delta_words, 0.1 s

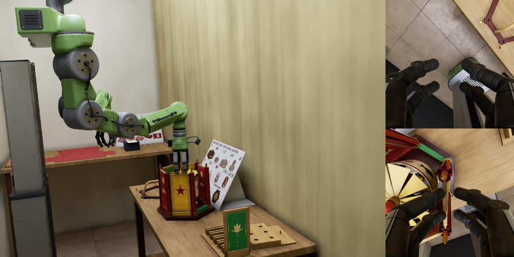R -71 412 1645, 0 100 0, -11 0 -99, 10, tips 18 -13 147, 18 13 147, -18 13 148, -18 -13 146. L -489 355 2073, 0 100 -1, 89 0 -46, 30, tips 18 23 147, 18 -23 147, -18 -23 147, -18 23 147. Base. Camera 642, -1 14 99, 100 6 0

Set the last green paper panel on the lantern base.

R left 2 up 16 near 35 ccw 4 open 11t500495500i500506500m500507499r500494500 L left 1 near 1 tipaway 0 open 1t500500500i500500500m500500500r500500500
